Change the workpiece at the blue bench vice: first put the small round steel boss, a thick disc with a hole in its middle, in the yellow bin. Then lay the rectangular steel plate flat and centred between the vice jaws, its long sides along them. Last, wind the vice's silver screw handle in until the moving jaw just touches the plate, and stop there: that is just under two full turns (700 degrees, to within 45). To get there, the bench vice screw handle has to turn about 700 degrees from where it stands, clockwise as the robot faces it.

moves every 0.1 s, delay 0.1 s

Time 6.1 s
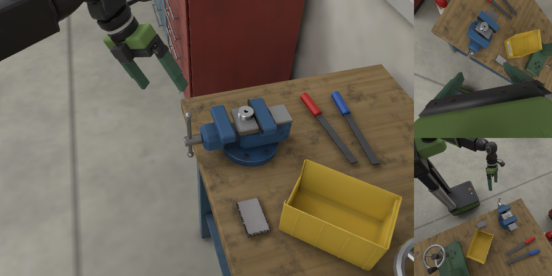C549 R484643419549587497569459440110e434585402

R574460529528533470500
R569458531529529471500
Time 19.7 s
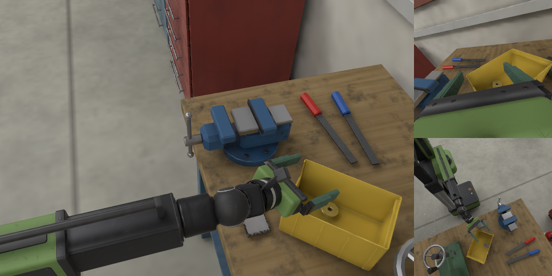C549 R560683382581536547550501414110e482659343

R434520489496520508500
R436524490496517510500
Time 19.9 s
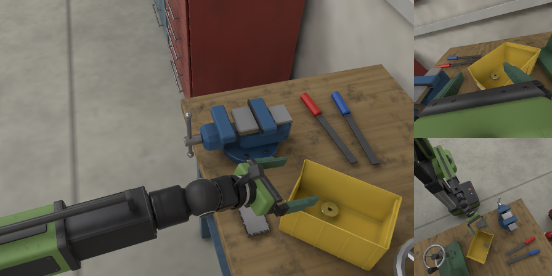C549 R549686380584540537540501408110e469659346

R442525491496514511500
R450525493496511511500
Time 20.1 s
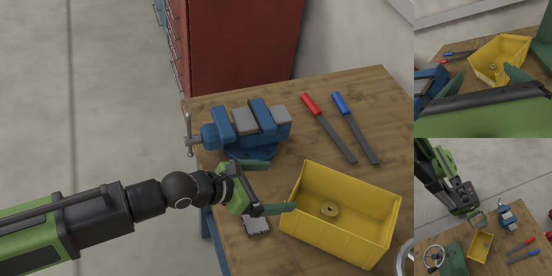C549 R539690378584545530533501405110e459659349

R460521495496508510500
R471517497497505508500
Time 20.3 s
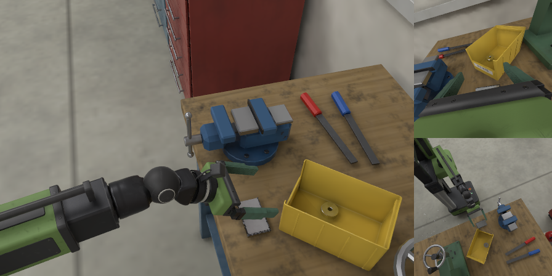C549 R532693377583550524528501404110e453659351

R483511498
hold
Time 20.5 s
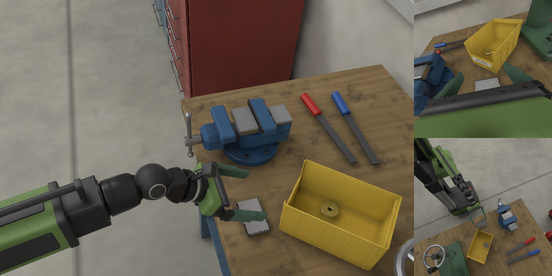C549 R528695377582553522526500403110e451659351

hold
hold
